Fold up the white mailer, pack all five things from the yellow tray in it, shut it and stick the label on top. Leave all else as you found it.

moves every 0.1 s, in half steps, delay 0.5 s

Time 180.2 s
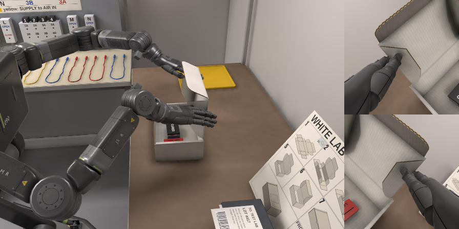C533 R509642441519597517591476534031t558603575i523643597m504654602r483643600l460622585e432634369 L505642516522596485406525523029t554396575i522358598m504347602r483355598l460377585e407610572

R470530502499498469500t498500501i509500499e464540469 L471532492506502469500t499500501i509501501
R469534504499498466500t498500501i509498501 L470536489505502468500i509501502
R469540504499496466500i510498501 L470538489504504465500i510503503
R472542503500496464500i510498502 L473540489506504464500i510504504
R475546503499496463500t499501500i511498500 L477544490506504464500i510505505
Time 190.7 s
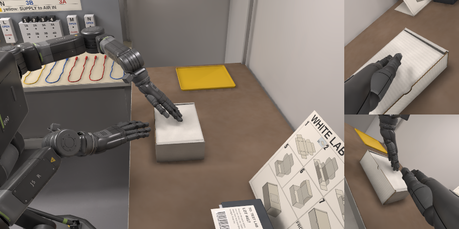C533 R464647423533591526567458561030t556604574i527643597m504654602r483643601l460622585e398624327 L482655480483598487403486519028t555396575i527355595m504352607r482356599l460376585e421607557

R554500428511524476500e480518497 L494498546499534489500
R554500428511526476500e486530502 L492502545497534490500
R554498428511526476500e488548508 L491502547497534490500
R554500428511526476500 L493500548499534489500
R553500430510526475500 L494500546499532489500
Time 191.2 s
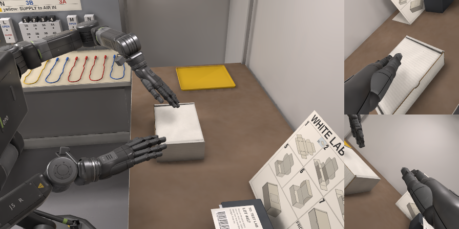C533 R479646402558577525566437540030t556604574i527643597m504654602r483642601l460622585e384624321 L479643487485598489406490534030t555396575i527355595m504347603r482355598l460376585e416602562

R551500433509524476500 L492502545499534489500
R546500439509522479500 L492500545499534489500
R536500452507518485500 L493500548499534489500
R522500469504512488500 L493502548497534490500
R510496485 L493502548499534489500
